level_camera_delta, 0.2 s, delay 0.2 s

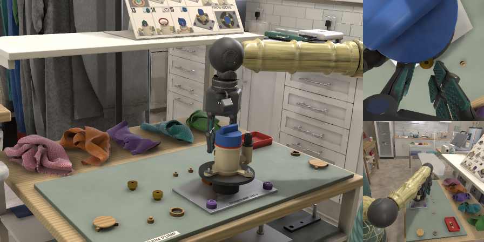R 115 424 1168, 0 100 0, -96 0 27, 33. Camera 533, 1 30 95, 100 -3 0

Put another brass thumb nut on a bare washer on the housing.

R494427498500499500504
